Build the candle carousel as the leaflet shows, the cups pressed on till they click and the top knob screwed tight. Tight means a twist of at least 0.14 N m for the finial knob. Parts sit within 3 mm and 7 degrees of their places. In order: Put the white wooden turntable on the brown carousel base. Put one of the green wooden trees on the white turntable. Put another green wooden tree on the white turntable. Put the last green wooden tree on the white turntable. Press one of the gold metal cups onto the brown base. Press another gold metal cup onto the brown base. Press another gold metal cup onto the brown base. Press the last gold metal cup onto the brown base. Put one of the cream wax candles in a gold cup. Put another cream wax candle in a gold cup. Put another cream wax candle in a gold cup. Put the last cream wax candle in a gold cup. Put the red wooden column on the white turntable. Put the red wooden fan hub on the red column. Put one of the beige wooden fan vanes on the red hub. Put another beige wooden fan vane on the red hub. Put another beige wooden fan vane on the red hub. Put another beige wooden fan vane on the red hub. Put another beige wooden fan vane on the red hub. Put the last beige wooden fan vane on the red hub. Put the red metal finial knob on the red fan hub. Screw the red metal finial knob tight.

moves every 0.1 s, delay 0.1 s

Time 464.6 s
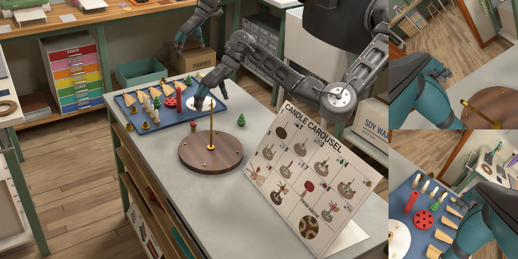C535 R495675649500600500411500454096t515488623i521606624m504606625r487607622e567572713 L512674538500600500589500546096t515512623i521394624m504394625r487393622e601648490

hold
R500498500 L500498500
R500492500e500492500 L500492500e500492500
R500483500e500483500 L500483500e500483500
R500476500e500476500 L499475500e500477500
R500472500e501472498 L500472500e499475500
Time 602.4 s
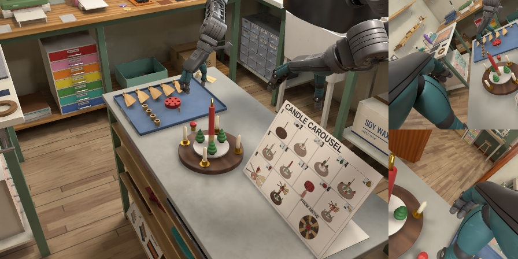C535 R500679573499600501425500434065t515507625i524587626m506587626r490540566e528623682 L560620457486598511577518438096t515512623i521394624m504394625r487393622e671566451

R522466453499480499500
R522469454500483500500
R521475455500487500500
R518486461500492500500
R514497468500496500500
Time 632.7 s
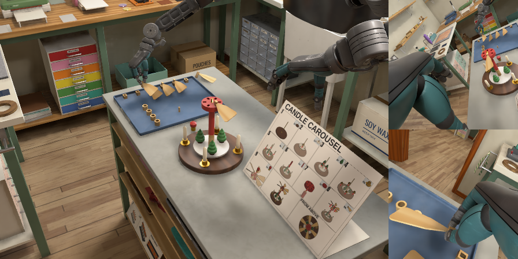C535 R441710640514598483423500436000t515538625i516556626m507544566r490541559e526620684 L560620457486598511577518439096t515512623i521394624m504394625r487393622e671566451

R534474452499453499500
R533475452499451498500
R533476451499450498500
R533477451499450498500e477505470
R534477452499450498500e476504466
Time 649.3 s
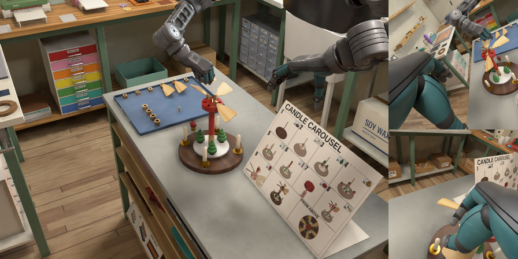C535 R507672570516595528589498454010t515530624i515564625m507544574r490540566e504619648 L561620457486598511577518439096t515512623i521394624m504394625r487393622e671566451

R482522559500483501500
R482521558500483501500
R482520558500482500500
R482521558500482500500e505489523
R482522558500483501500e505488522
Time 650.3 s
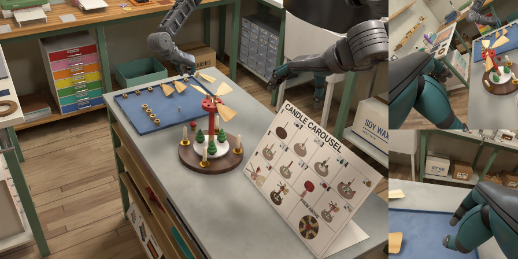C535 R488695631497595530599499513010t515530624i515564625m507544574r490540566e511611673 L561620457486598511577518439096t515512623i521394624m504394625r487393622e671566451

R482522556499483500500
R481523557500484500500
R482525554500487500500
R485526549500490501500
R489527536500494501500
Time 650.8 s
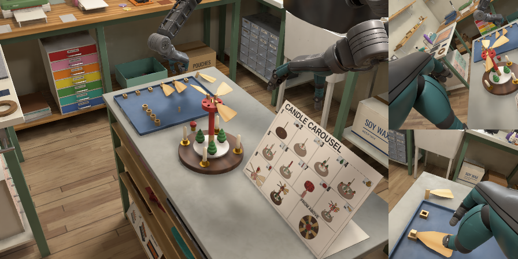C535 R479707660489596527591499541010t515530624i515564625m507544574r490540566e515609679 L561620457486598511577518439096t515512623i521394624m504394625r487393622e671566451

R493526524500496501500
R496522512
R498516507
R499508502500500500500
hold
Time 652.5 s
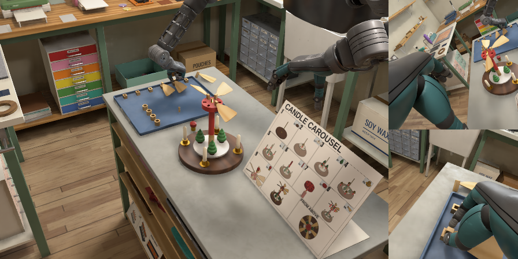C535 R474726674486596526589500547003t515534624i516560625m507544574r490540566e515617673 L561620457486598511577518438096t515512623i521394624m504394625r487393622e671566451

Rt500505500i501495500
Rt500501500i500498500
R500499499t500505498i500495498m500500499r500500499
R500495499t500506497i500494497m500500497r500500497
R500489500t500508498i501493498
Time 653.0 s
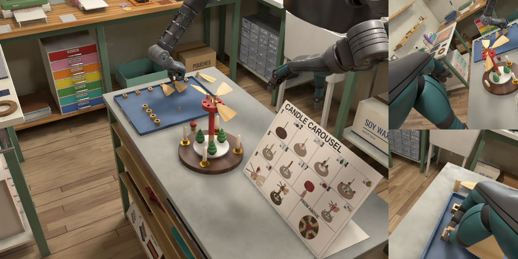C535 R474726674486596526589500547000t515537625i516557626m507544574r490540566e515617673 L561620457486598511577518438096t515512623i521394624m504394625r487393622e671566451

R500486500m500500497r500500497
R501484499m500500497r500500497
R502475496499502500500t501507498i501493498m500500497
R503464491499504500500
R505458477499510499500m500500497r500501498
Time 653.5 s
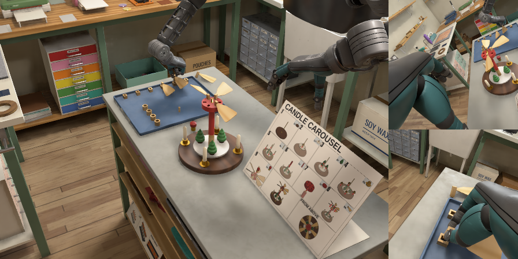C535 R475718673486596526589500546000t515538625i516556626m507544569r490541561e515612678 L561620457486598511577518439096t515512623i521394624m504394625r487393622e671566451

R509460461499515498500
R511466449499520498500
R512471445499523498500
R513474440499525498500e491500489
R515475438498525498500e492501490
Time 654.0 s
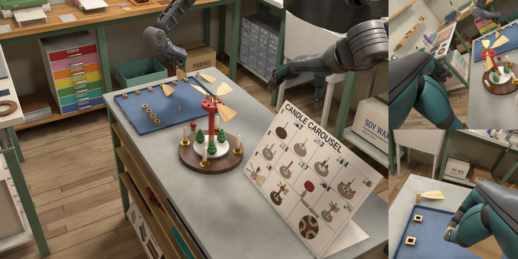C535 R479699654495596526598500520000t515538625i516556626m507544566r490542559e514607680 L561620457486598511577518439096t515512623i521394624m504394625r487393622e671566451

R516474438498524498500
R517475440498524499500
R516476441498525499500
R515477442497525499500
R515477441497523499500
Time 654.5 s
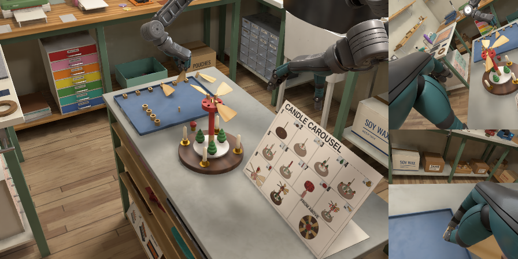C535 R488686623507597523597498477000t515538625i516556626m507544566r490542559e511608676 L560620457486598511577518438096t515512623i521394624m504394625r487393622e671566451

R515477440498520499500
R516478439498514499500e491505482
R516478440498508500500
R515477442
R515477442
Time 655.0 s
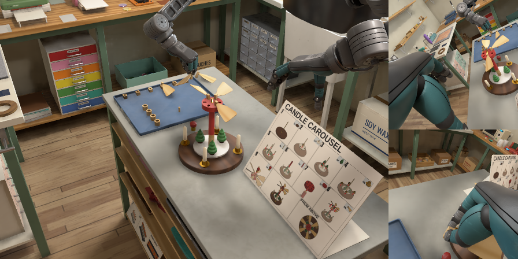C535 R495674592514598517587497450000t515538625i516556626m507544566r490542559e507610668 L561620457486598511577518438096t515512623i521394624m504394625r487393622e671566451

R514476442
R514477441e486504456
R514477440
R515478440
R515484443
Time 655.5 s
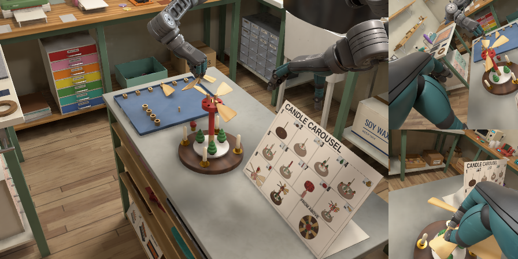C535 R503662562514598517586496450000t515538625i516556626m507544566r490542559e500614647 L560620457486598511577518438096t515512623i521394624m504394625r487393622e671566451

R514492447
R511507459
R508519472
R504521487
R502516495
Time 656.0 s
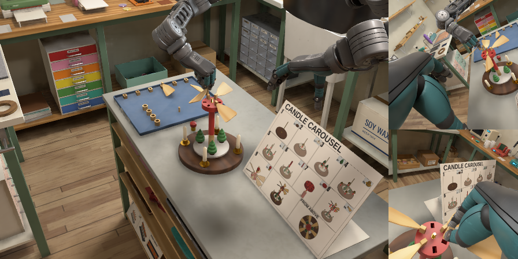C535 R509661538514598517586496450000t515538625i516556626m507544566r490542559e500616625 L561620457486598511577518438096t515512623i521394624m504394625r487393622e671566451

R500509500e500500500
hold
hold
hold
R501504500500503499500
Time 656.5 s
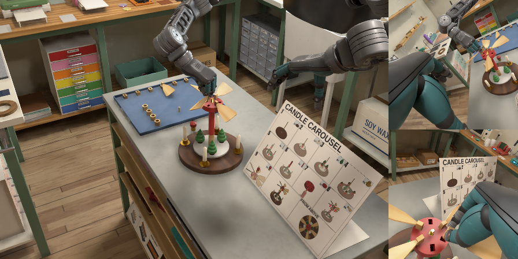C535 R509666537514598517586496450000t515538625i516556626m507544566r490542559e501617624 L560620457486598511577518438096t515512623i521394624m504394625r487393622e671566451

R500508500500505499500
R501508500499505499500
R501505500499504500500
hold
hold
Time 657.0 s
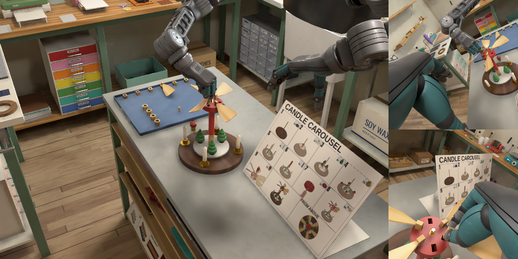C535 R510668537516598515583495444000t515538625i516556626m507544566r490542559e501619626 L561620457486598511577518439096t515512623i521394624m504394625r487393622e671566451

hold
R500501500
R500503500
R500504500
R500504500
R500504500
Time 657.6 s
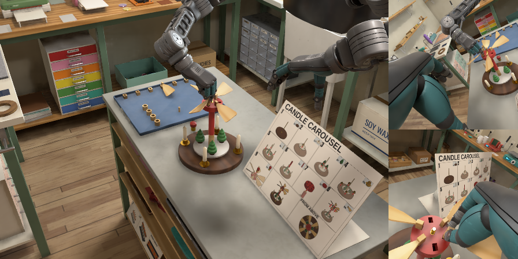C535 R510669537516598515582495444000t515538625i516556626m507544566r490542559e502619626 L561620457486598511577518438096t515512623i521394624m504394625r487393622e671566451

R500503500
R500502500
hold
hold
hold
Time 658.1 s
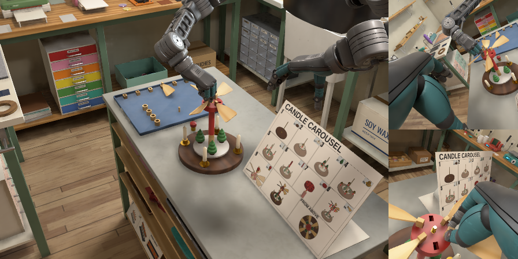C535 R510671537516598515582495444000t515538625i516556626m507544566r490542559e502620626 L561620457486598511577518438096t515512623i521394624m504394625r487393622e671566451

R500506500501500500500
R499511500
R500510500501500501500
hold
hold
R500500500t502505498i501494498
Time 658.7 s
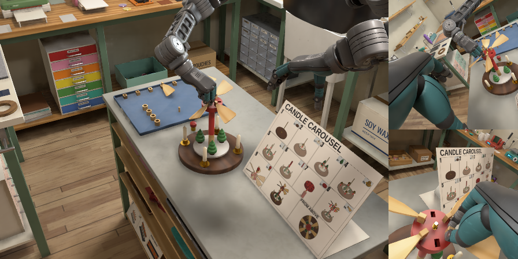C535 R509674536515598516582496444000t515538625i516556626m507544566r490542559e502620625 L560620457486598511577518438096t515512623i521394624m504394625r487393622e671566451

Rt500502500i500498500
R500499500t500499500i500501500
Rt500497500i500503500
R500497500t500495499i500505499
R499495499t500494499i499506499m500500502r500499503
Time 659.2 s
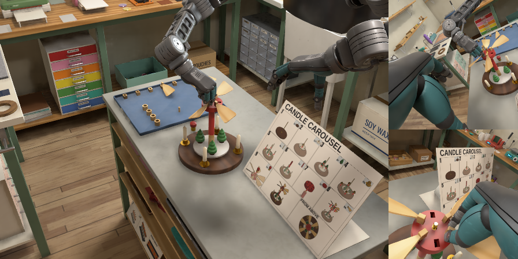C535 R509673536515598516582496444000t515536625i516558626m507544566r490542559e502620625 L561620457486598511577518438096t515512623i521394624m504394625r487393622e671566451

R498490498t500497500i499504500r500499505
R496486498t500497500i499503500r500499505
R491485504500501500500m500500502r500500504
R483488512499502500500
R473499526499506501500m499500502
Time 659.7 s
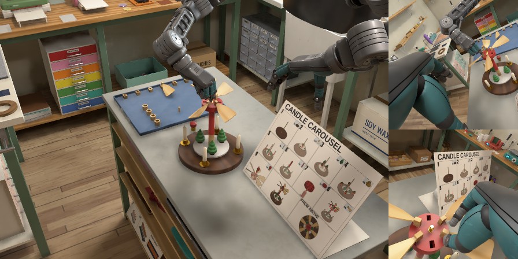C535 R507668536515598516582496443008t515531624i515563625m507544568r490540564e501618625 L561620457486598511577518439096t515512623i521394624m504394625r487393622e671566451

R465511537498510501500m499500502r500500501e499497539
R462519545497517502500e503498551
R462520547496522504500m500500502
R465521549496526506500m500500502
R468521550497528506500m500500502
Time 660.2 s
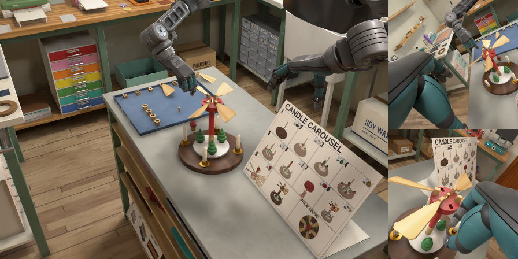C535 R491673555514599508567496426009t515530624i515564625m506544571r490540566e502617646 L560620457486598511577518439096t515512623i521394624m504394625r487393622e671566451

R471522550497529507500m500500502
R473522550497530507500m500500502
R475522551498530508500e522481551
R477522553499530508500
R479521554500529508500
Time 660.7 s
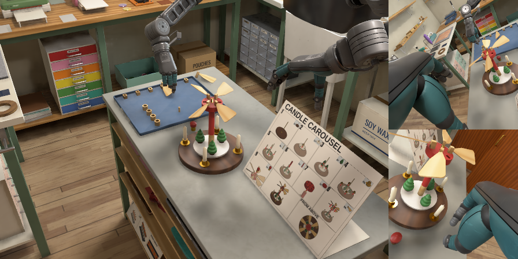C535 R476684580504600498522498402009t515530624i515564625m506544574r490540566e513612675 L561620457486598511577518439096t515512623i521394624m504394625r487393622e671566451

R481519554500529508500
R483519555501530508500
R485520555502530507500
R489519550503526506500
R492517544503523506500e516494514
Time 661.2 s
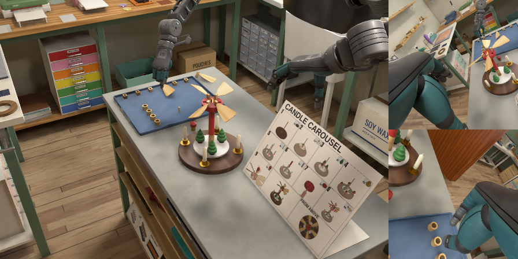C535 R466695609490599502469499405009t515530624i515564625m506544574r490540566e523600692 L561620457486598511577518439096t515512623i521394624m504394625r487393622e671566451

R493516541503522505500e517500512
R494516542503523505500
R492514542503523505500
R494517546504523504500
R494520552505525504500
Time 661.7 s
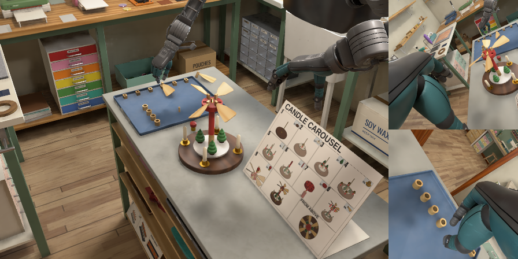C535 R462703631484598513434499424009t515530624i515564625m506544574r490540566e531599697 L560620457486598511577518439096t515512623i521394624m504394625r487393622e671566451

R496521555505523504500
R499520554504518503500
R500520546503512502500
R500521535502507501500
R501519522
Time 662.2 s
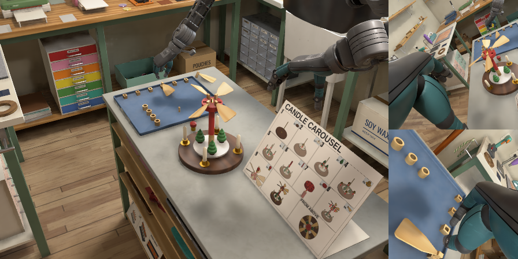C535 R461713658486596525413500451009t515530624i515564625m506544574r490540566e537602700 L561620457486598511577518439096t515512623i521394624m504394625r487393622e671566451

R501515512501501500500
R501510505
hold
hold
hold
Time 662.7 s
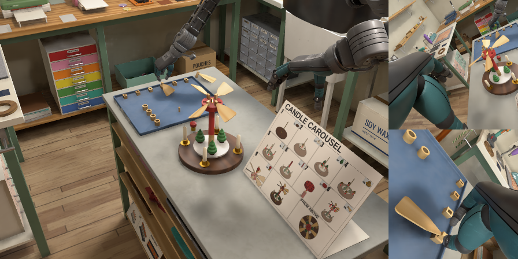C535 R461720665486596526411500453009t515530624i515564625m506544574r490540566e540607699 L561620457486598511577518439096t515512623i521394624m504394625r487393622e671566451

R499501500
R498508501
R497515502
R497517503
R498514504t500504500i501495500
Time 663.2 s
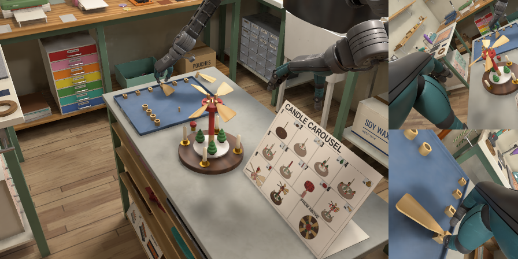C535 R460724665486596526412500453009t515530624i515564625m506544574r490540566e541611698 L561620457486598511577518438096t515512623i521394624m504394625r487393622e671566451

R499508503
Rt500504500i501495500
R500501500t500504500i500495500
Ri500495500
Rt500504500i500495500
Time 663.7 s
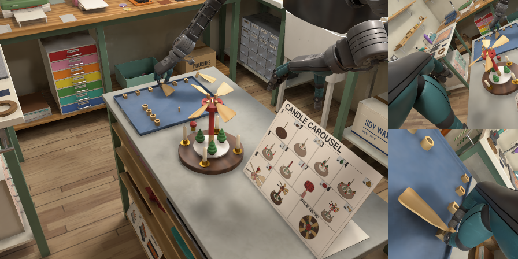C535 R460727666486596526412500453001t515535624i516558626m506544574r490540566e541614696 L561620457486598511577518438096t515512623i521394624m504394625r487393622e671566451

Rt500499500i501495500
R500499501t501504499i501495498m500500499r500500499
R500495501t501506498i501494497m500500497r500500497
R500489500t501509498i501494498
R499486499m500500497r500500497
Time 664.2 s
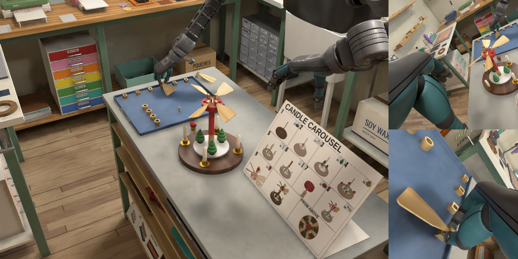C535 R460725666486596526412500453000t515536624i516555625m506544572r490541564e541614697 L561620457486598511577518439096t515512623i521394624m504394625r487393622e671566451

R499483498t500507498i501493498m500500497r500500497
R502476494i501492497m500500497
R505468487500499500500
R509465472500497500500m500500497r500501498
R512466457500495500500
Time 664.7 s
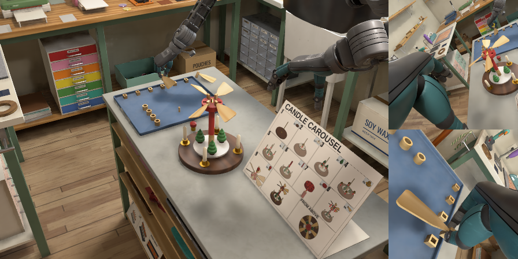C535 R461713662486595526412500453000t515536624i516555626m506544568r490541561e539603700 L560620457486598511577518439096t515512623i521394624m504394625r487393622e671566451

R515468448499492500500
R516471447499489500500
R518473447499487499500
R519473446500487499500
R520472447500486499500
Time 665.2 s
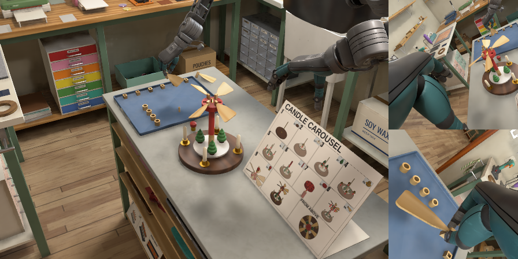C535 R469697635482596522422499438000t515536624i516555626m506544566r490542559e534594701 L561620457486598511577518438096t515512623i521394624m504394625r487393622e671566451

R523473448499486499500
R523473449499486499500
R523473449499486499500
R523473449499486499500
R525473449499486499500
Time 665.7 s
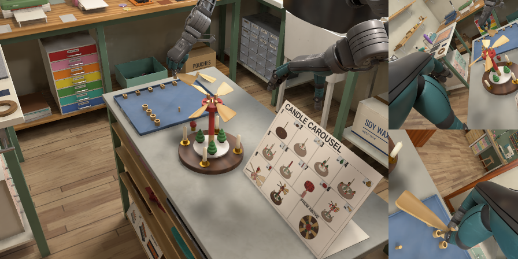C535 R480683609478596517439500421000t515536624i516555626m506544566r490542559e533599699 L561620457486598511577518438096t515512623i521394624m504394625r487393622e671566451

R526473450499486499500
R526473451499486499500
R526473451500486499500
R527474451500486499500
R529473451499486499500
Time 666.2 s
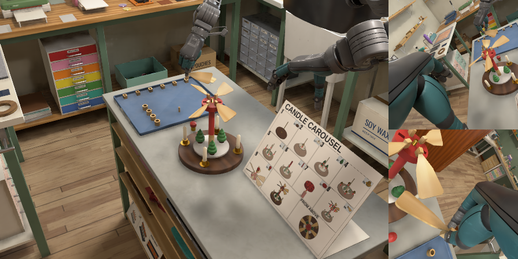C535 R493669583476596511461500408000t515536624i516555626m506544566r490542559e531614691 L561620457486598511577518438096t515512623i521394624m504394625r487393622e671566451

R531473453499486499500
R531472453500487499500t502507498i501494498
R531472453500487499500
R532473454499488499500
R532479457499490499500
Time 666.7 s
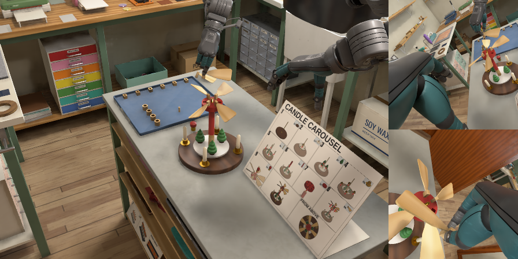C535 R509655558475597504484500401000t515536624i516555626m506544566r490542559e524631670 L561620457486598511577518438096t515512623i521394624m504394625r487393622e671566451

R528497463500492499500
R522517471500494500500
R514530482500497500500
R507532491500498500500
R502525497
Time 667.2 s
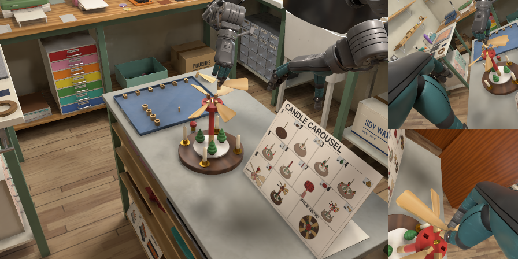C535 R520660542476597501495500400000t515536624i516555626m506544566r490542559e522639651 L561620457486598511577518438096t515512623i521394624m504394625r487393622e671566451

R501516500
R501508500
hold
hold
hold
R499504500499501498500
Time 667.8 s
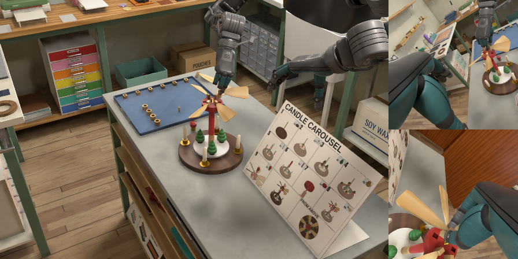C535 R521666542476597501496500400000t515536624i516555626m506544566r490542559e525641653 L561620457486598511577518438096t515512623i521394624m504394625r487393622e671566451

R499508501498501497500
R499509501498501497500
R500506501498501498500
hold
R500501500
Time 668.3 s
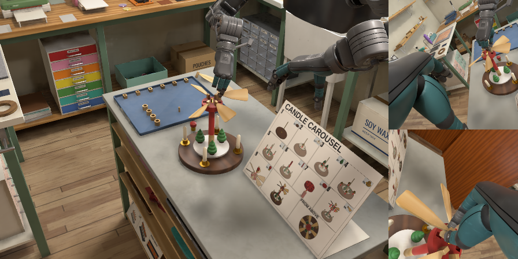C535 R520669542479598499494498400000t515536624i516555626m506544566r490542559e526641655 L561620457486598511577518439096t515512623i521394624m504394625r487393622e671566451

hold
hold
R500502500
R500504500
R501505499
R501505499
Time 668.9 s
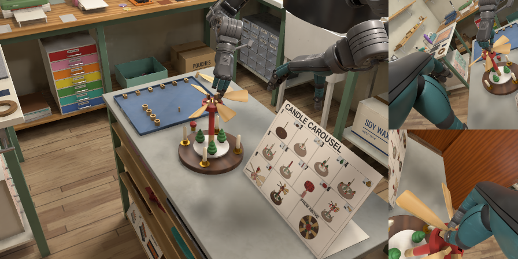C535 R521670542479598499494497400000t515536624i516555626m506544566r490542559e527641655 L561620457486598511577518439096t515512623i521394624m504394625r487393622e671566451

R501504499
R500503500
hold
hold
hold
R500505500500499500500
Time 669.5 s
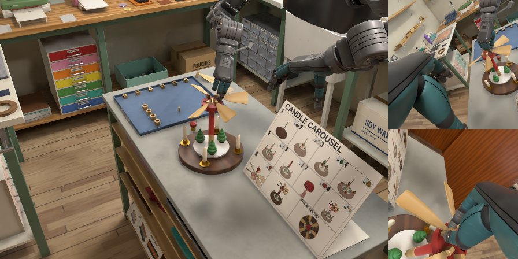C535 R521671542479598499494497400000t515536624i516555626m506544566r490542559e527642655 L561620457486598511577518438096t515512623i521394624m504394625r487393622e671566451

R500510501499499500500
R500509501
hold
hold
hold
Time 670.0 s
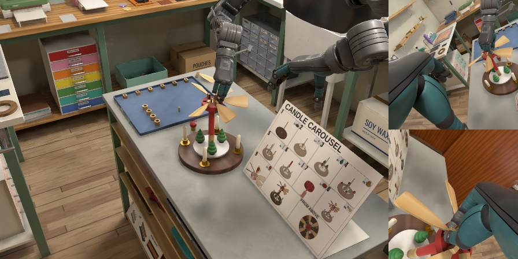C535 R521674542479598497495496400000t515536624i516555626m506544566r490542559e528642656 L561620457486598511577518438096t515512623i521394624m504394625r487393622e671566451

Rt501505499i501495499
R499500500t500502500i500498500
R499499500t500499500i500501500
Rt500497500i500503500
R500498500t500495499i499505499
R501495501t500496500
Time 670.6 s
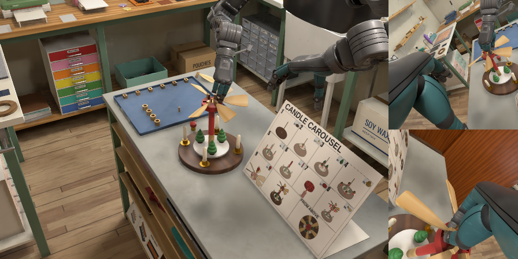C535 R520674542479598498495496400000t515535625i516557626m506544566r490542559e528642656 L561620457486598511577518438096t515512623i521394624m504394625r487393622e671566451

R503488501t500498500i499504500m500500502r500499502
R504481502t500498500i500505500m500498504r500499504
R504472507500499500500m500498504r500499505
R503469516501497499500i500502500m500499504r500500504
R499480534502492498500r500500503
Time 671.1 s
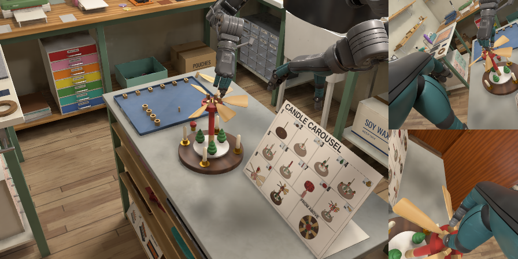C535 R522666543479598497495496400007t515531624i516563625m506542570r490540563e526640656 L561620457486598511577518438096t515512623i521394624m504394625r487393622e671566451

R497496550503487497500m500500502
R495511560505481495500m500501502
R495519559506475494500
R493523557508470494500
R493524557510467494500m500501501
